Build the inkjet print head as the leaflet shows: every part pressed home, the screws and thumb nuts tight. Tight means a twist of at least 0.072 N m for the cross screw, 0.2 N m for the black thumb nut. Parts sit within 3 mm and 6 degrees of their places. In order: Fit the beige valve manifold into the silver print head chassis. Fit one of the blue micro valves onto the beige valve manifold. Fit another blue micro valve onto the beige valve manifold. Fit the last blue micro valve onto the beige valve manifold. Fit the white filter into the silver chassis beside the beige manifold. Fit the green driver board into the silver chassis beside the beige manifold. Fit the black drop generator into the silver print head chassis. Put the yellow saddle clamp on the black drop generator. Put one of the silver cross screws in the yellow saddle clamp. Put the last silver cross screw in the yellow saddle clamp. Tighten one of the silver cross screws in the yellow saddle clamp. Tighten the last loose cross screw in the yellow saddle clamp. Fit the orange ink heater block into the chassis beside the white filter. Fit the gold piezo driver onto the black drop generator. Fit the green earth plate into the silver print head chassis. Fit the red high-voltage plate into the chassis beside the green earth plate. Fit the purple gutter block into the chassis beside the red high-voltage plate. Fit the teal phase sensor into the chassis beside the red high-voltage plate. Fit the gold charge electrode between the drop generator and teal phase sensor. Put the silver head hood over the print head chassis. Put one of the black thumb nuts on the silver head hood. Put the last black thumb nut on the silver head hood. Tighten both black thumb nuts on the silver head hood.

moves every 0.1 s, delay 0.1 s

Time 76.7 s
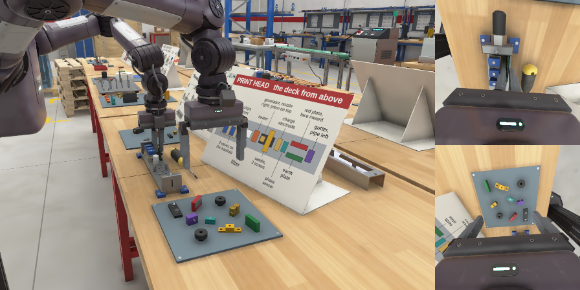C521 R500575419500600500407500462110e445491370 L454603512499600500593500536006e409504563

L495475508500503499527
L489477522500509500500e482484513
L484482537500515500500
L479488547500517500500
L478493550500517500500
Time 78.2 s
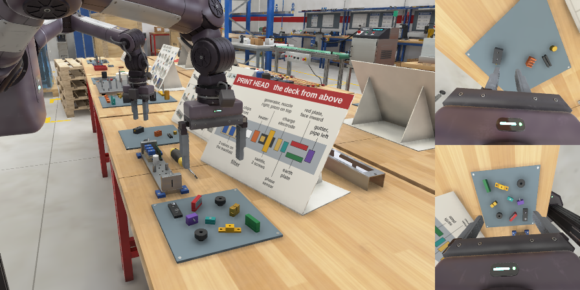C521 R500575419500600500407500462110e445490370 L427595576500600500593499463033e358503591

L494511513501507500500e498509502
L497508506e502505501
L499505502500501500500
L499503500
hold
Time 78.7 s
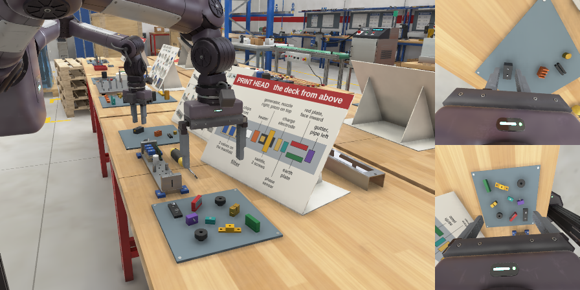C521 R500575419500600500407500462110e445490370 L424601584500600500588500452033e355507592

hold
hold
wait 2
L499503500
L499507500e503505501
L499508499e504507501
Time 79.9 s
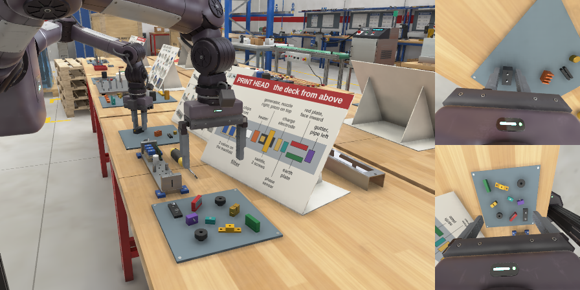C521 R500575419500600500407500462110e445490370 L424607583500600500588500452033e356511592

hold
L499500499
L499500499500500500466
hold
hold
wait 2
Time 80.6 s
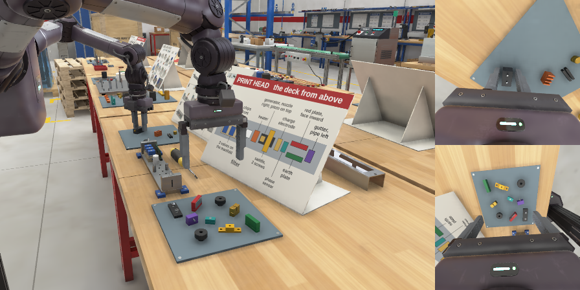C521 R500575419500600500407500462110e445490370 L424608583500600500588500452028e356511592

hold
hold
hold
L499492498
L501485494500499500500
L505480483500494500500
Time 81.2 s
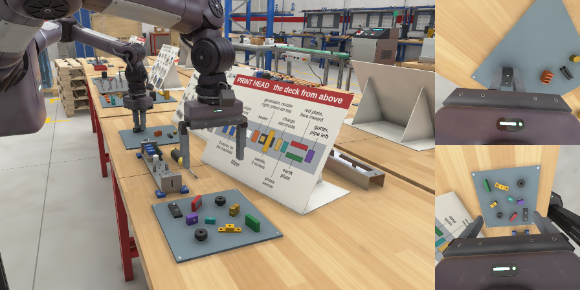C521 R500575419500600500407500462110e445490370 L425606583500600500588500452021e356511592

L510477470500490500500
L514478459500487500500
L518480451500486500500e533484491
L520484446500486500500e539483488
L520486444500487500500
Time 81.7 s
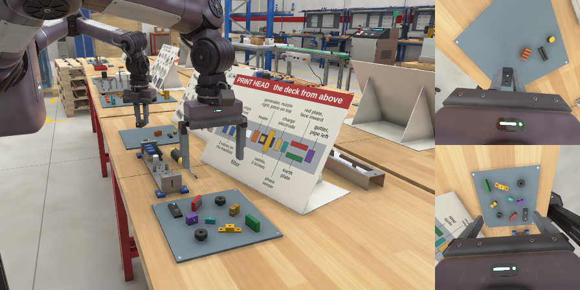C521 R500575419500600500407500462110e445490370 L432595563500600501596500472021e364505590

L519488443499487500500
L519489443499486500500e544483475
L519492443499486500500e544482471
L518494444500487500500e543491470
L518497445500487500500e542499469
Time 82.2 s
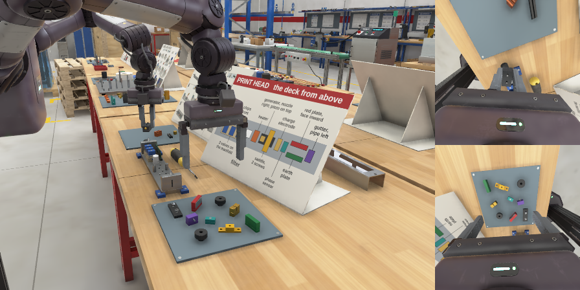C521 R500575419500600500407500462110e445490370 L443590532500600500600500497021e388497579

L518500445499487499500e540502466
L517502445499486499500e536496460
L516504446499486500500e534497456
L516509449500486500500e532506457
L515514454500486499500e528514462
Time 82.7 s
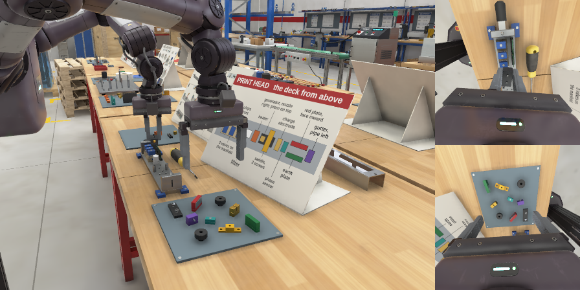C521 R500575419500600500407500462110e445490370 L454592501499600500597501523021e409495558

L510518468499489499500e520517472
L506519481499492499500
L502515492
L500510497
L499506500500500500500
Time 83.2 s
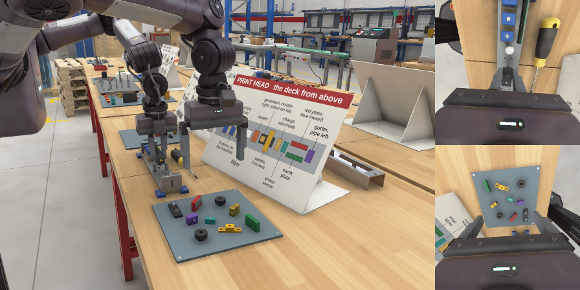C521 R500575419500600500407500462110e445490370 L458601488500600500593500537021e419503545

L499503500
hold
hold
hold
L498499502
hold
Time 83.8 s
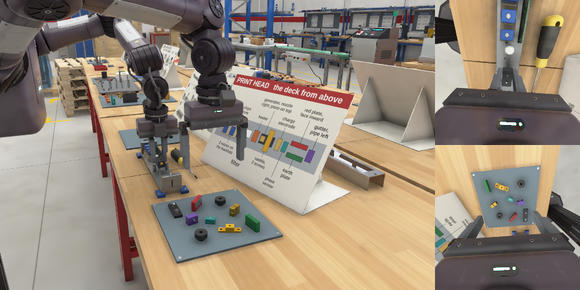C521 R500575419500600500407500462110e445490370 L458603488500600500593500537021e419504544

hold
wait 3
L499501500
L499503500
L498504501
L498504501
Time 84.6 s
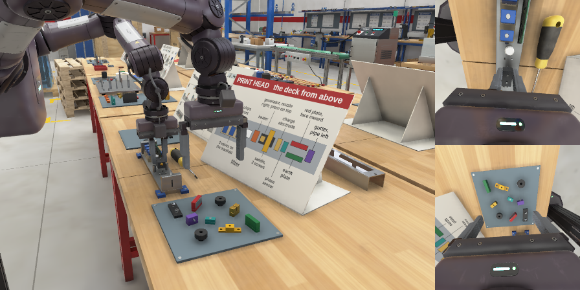C521 R500575419500600500407500462110e445490370 L458603488500600500593500537021e419505544

L499503500
L499502500
L498502500
L498503500
L498504501
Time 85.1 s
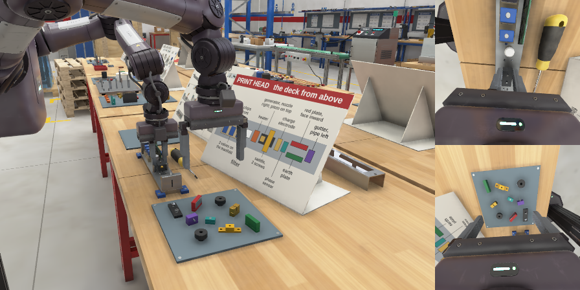C521 R500575419500600500407500462110e445490370 L458605488500600500593500537021e420506544

L498506501
hold
hold
hold
L498501500500500500515
L498501500500500500507
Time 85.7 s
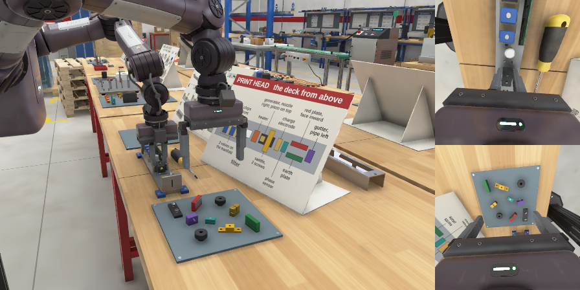C521 R500575419500600500407500462110e445491370 L458607488500600500593500537021e420507544

hold
hold
L499500500
hold
hold
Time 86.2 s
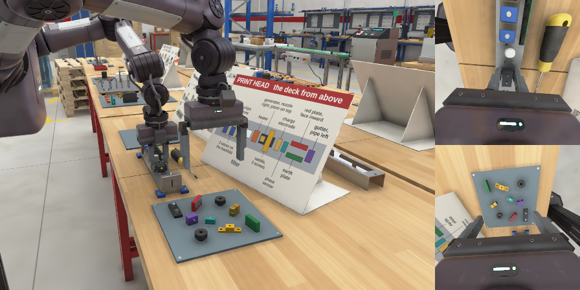C521 R500575419500600500407500462110e445491370 L458607488500600500593500537028e420507544

hold
hold
hold
L499499502
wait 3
R500504499500496500460 L498493500
R502510496500489500460 L498485501
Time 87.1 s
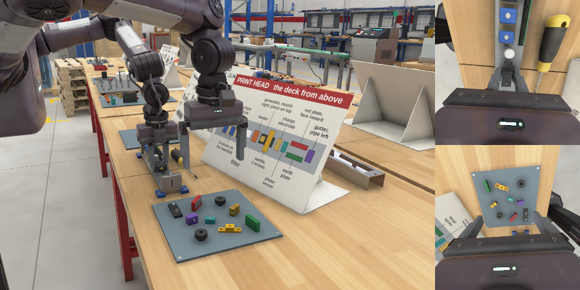C521 R500575419500600500407500462110e445490370 L458607488500600500593500537028e420507544

R505516492500479500460 L498478505500498500500
R508520490500469500500e508513501 L498475512500497500510
R510524488500460499500e510521498 L496476527500494500500e486485521
R510527487500456499460e509522497 L493480543500491500500e480487531
R508529488500456499460e508522498 L491486553500489500500e475492537
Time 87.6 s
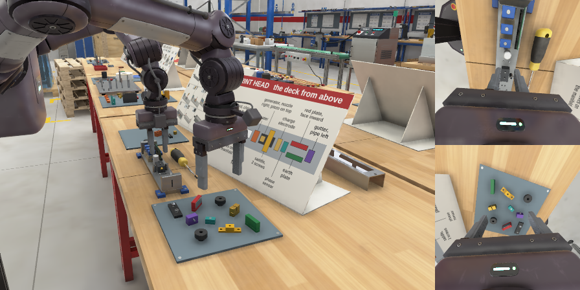C521 R504585414499600500435500424083e448496370 L458596494500600500591500542028e416500550

R506531490500459499460e508524499 L489491557500489500500e472497538
R504528492500469500472e507519501 L489496559500490500500e471500535
R503524495500479500500e507514503 L488499560500490500500e470501532
R502517498500488499500e505511503 L487500559500490501500e469502530
R500511499e503508502 L486500560500490500500e468502526
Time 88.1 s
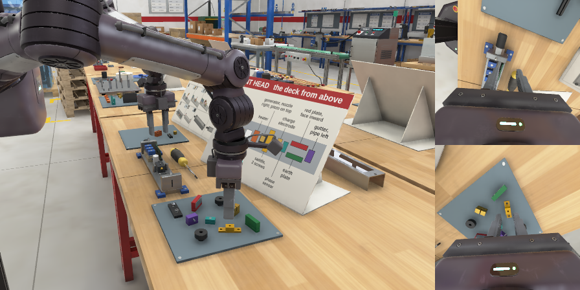C521 R508601409499600500494500400026e451507369 L453592525500600500581500559038e399498571

R499505500500499499500 L486503560501490500500e469506523
L487506558501490500500e473508519
R498500500500500500500 L489510555500490500500e477509515
R498500500 L491512550500490500500
L492514540501491500500
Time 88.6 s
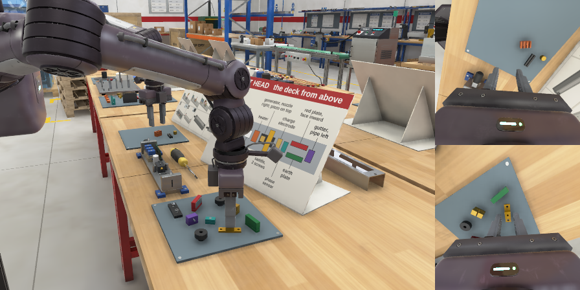C521 R508605409500600500499500400026e451509368 L446595557500600500568500574038e381501584

L494514529501493500500
L496511517500496500500
L497509508500498500500
L498506502
L499503500
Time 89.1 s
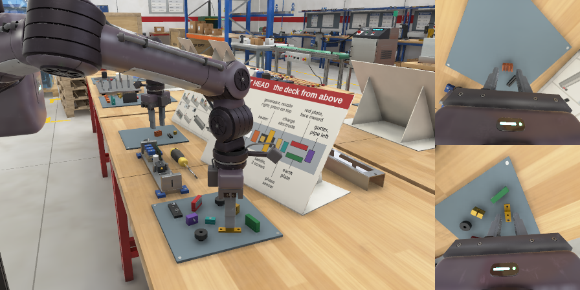C521 R508605409500600500499500400026e451509368 L444602571500600500559500581038e376506587

L499502500
hold
hold
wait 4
L499500499
hold
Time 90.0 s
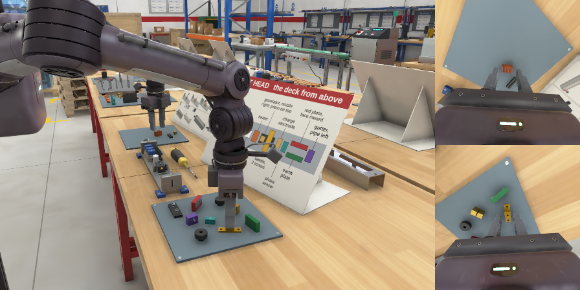C521 R508605409500600500499500400026e451509368 L444603571500600500559500581038e377506587

hold
hold
R499502500
R499506500
R499507500e504507503
R499505500e503510501
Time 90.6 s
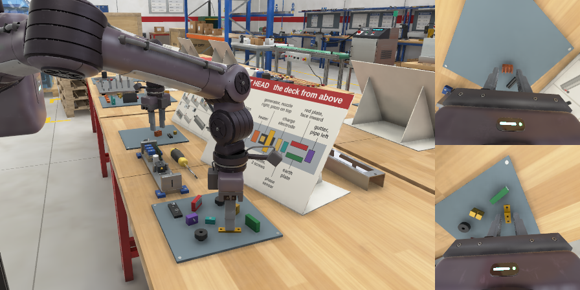C521 R508607409500600500499500400026e452510369 L444603571500600500559500581038e377506587

R498503500e503504503
R498502500e503500504
Re503500504
R499500500
R499500500500501500474
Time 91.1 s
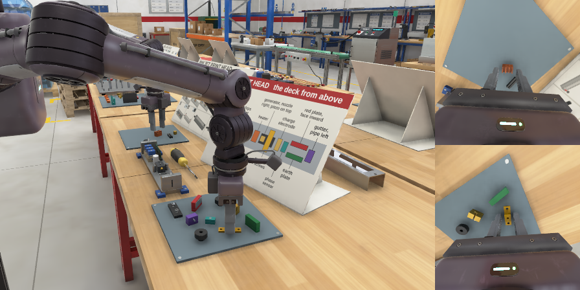C521 R508608409500600500499500400026e452512368 L444603571500600500559500581038e377506587

hold
hold
hold
hold
hold
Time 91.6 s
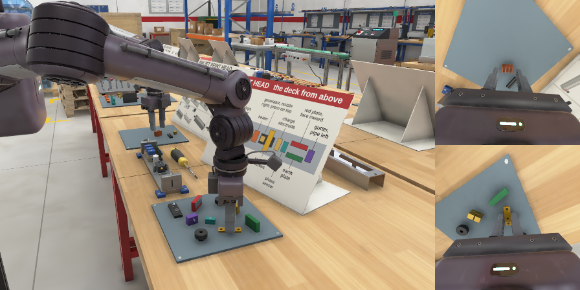C521 R508609409500600500498500400013e452512368 L444603571500600500559500581038e377506587

hold
hold
R498492501
R495485504500499500500
R488480514500497500500
R481478525500495500500
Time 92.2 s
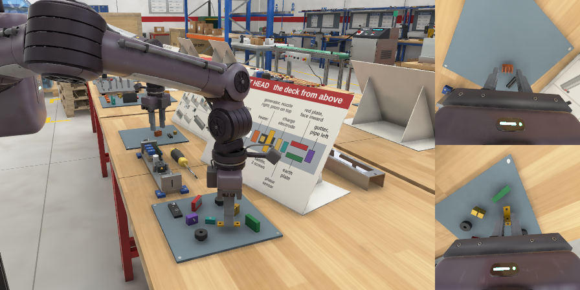C521 R507605410500600500499500400013e451511368 L444603571500600500559500581038e377506587

R475478537500493500500
R471480545500493500500
R469483549500493500500
R467487550500493501500e513487524
R467489550500493501500e514484529
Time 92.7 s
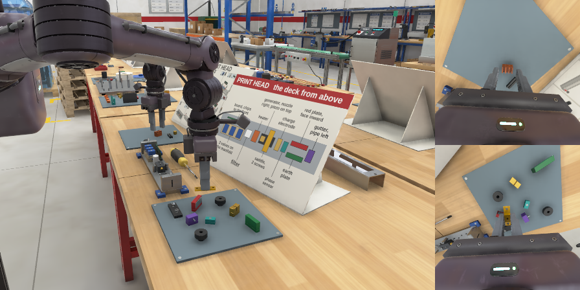C521 R493594433501600500512500401013e453507372 L444603571500600500559500581038e377506587

R467490548500493500500e512481532
R466492548500493500500e512484535
R466495548501493501500e513491539
R467498548501493501500e513495541
R468501548501493500500e511496544
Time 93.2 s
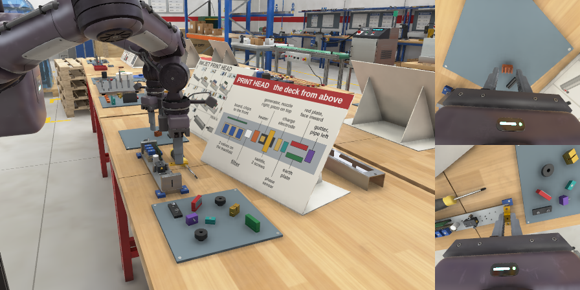C521 R475591460500600499525500403013e460499389 L444603571500600500559500581038e377506587

R471504547500493500500
R473507544500493500500
R479511535501494500500
R485514523501495500500
R492513511
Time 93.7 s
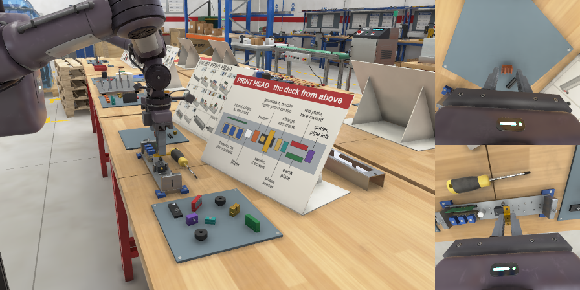C521 R461595483500600499536499407013e464499412 L444603571500600500559500581038e377506587

R496510504
R498506501
R499503499
R500501499
hold
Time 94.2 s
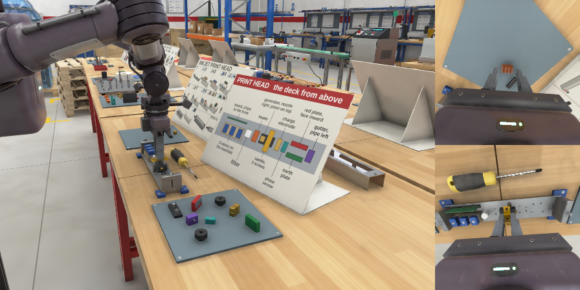C521 R459599486500600500538500407013e465502417 L444603571500600500559500581038e377506587

R499500499500499500500
R499500498
hold
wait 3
R500499498
R500499497
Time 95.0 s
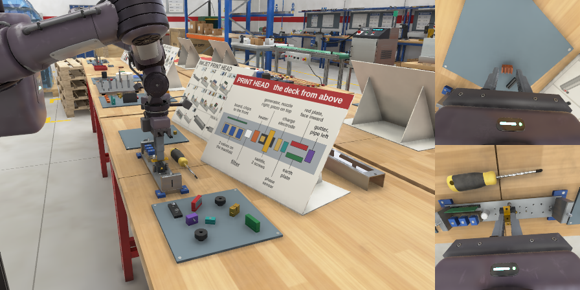C521 R460599486500600500539500408013e465502417 L444603571500600500559500581038e377506587

hold
hold
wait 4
R501500496
R501501494
hold
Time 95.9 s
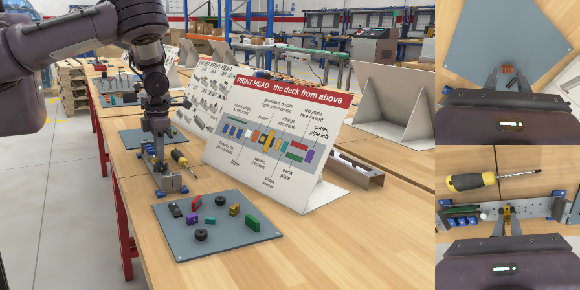C521 R460599485500600500539500408013e465502416 L444603571500600500559500581038e377506587

R499501497
R499502499
R499502499
R499502499
R499503499
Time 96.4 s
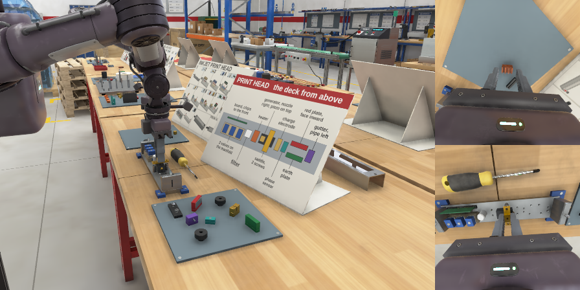C521 R460600484500600500538500408013e465502416 L444603571500600500559500581038e377506587

R499504499
R499504498
hold
hold
hold
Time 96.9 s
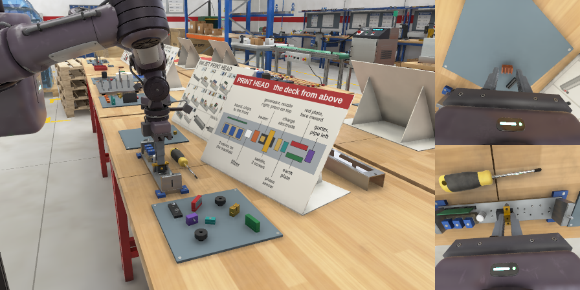C521 R460602484500600500539500408013e466503416 L444603571500600500559500581038e377506587

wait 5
R500499499500501500514
R500499499500501500508
R499500499500500500500
R499500498
hold
hold
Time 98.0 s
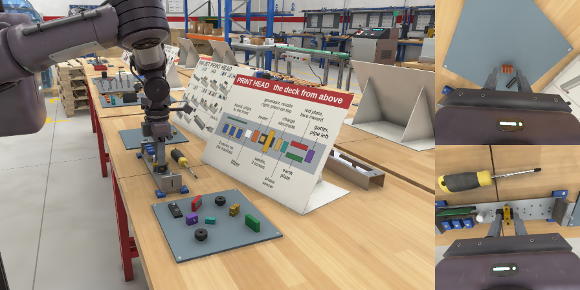C521 R460602484500600500538500407021e466503416 L444603571500600500559500581038e377506587

hold
hold
R500493499
R500485498500500500495
R501479492500499500500e496486492
R503477482500497500500
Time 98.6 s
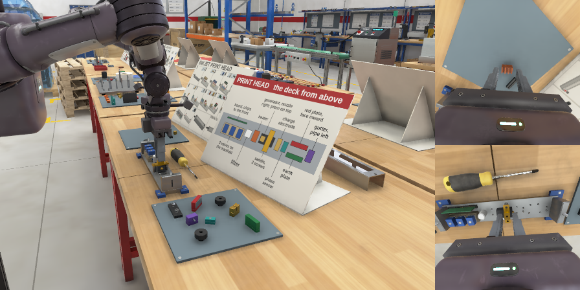C521 R460598483500600500538500408020e465502415 L444603571500600500559500581038e377506587

R507480467500495500500
R512486453500493500500
R514493447500493500500
R514499447500493500500
R514504447500493500500e485506454
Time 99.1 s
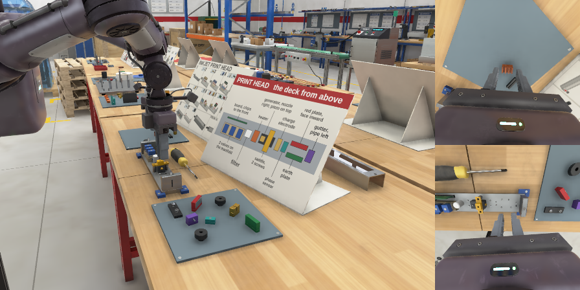C521 R466591462500600500548500412016e461497395 L444603571500600500559500581038e377506587

R513508446500493500500e482509456
R512513450500494500500
R511518455499494500500
R507520466499495500500
R504519478500496500500
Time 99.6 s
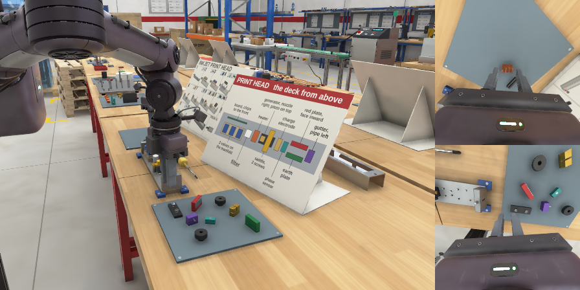C521 R473598436500600500559500419016e452504371 L444603571500600500559500581038e377506587

R502514489500498499500
R501510495
R499506498
R499503500
hold
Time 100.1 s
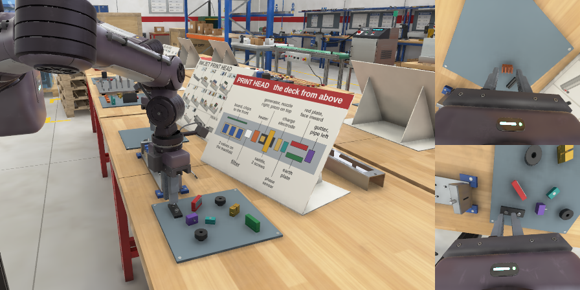C521 R474604431500600500561500420016e449508366 L444603571500600500559500581038e377506587

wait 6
R498499500
hold
hold
R499500500
hold
hold
R499502499
R498505499
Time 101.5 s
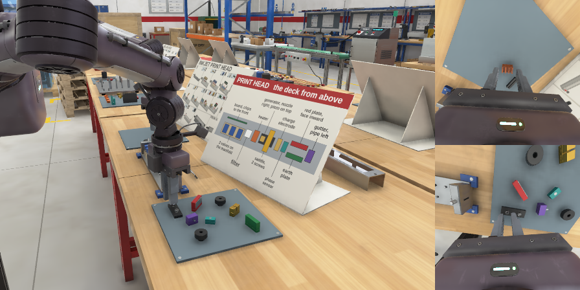C521 R474605431500600500560500420016e450508367 L444603571500600500559500581038e377506587

R498506499
R498504499
R499502500
R499502500
hold
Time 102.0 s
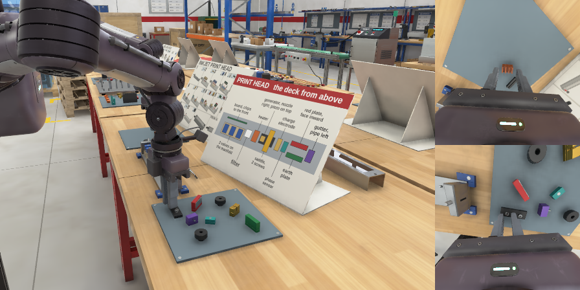C521 R474607431500600500560500420016e450509367 L444603571500600500559500581038e377506587

hold
R499500500
hold
hold
hold
hold
R499499499500500500484
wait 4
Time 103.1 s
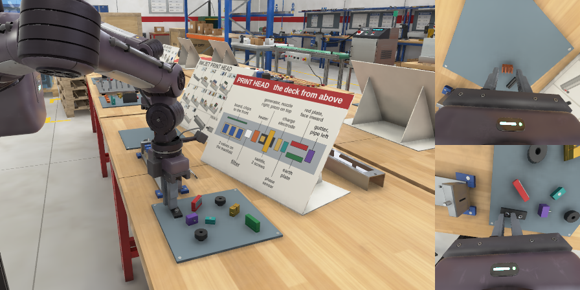C521 R474608431500600500560500420008e450509367 L444603571500600500559500581038e377506587

hold
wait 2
R499491500
R498482501500499500500
R495475511500497500500e502485507
R490472523500494500500
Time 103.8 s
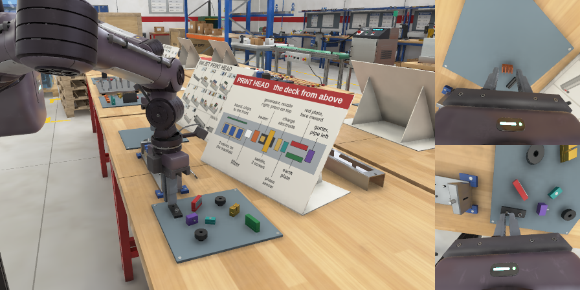C521 R474604431500600500561500421008e449508366 L444603571500600500559500581038e377506587

R484472539499491500500
R479477551499489500500
R476485557500488500500
R475492557501488501500e518485554
R476499556501489501500 L499499499
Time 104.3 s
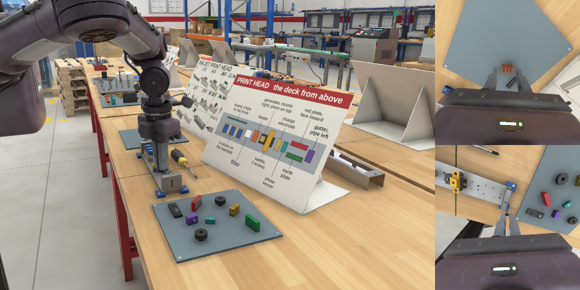C521 R465591453501600499574499432008e457498384 L444603571500600500559500581038e377506587

R478505553501489500500
R482510541501490500500
R488512528501493500500
R494512515501496500500
R497509506
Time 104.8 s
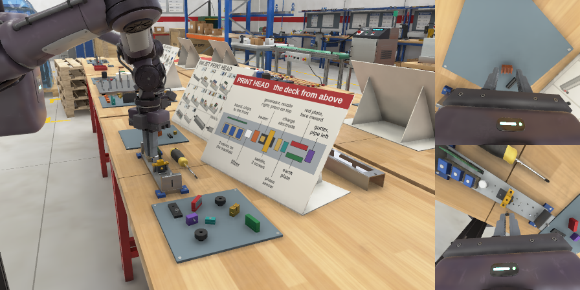C521 R455595479500600500585500447008e463496411 L444603571500600500559500581038e377506587

R498506500500499500500
R500503499
hold
R500500499
hold
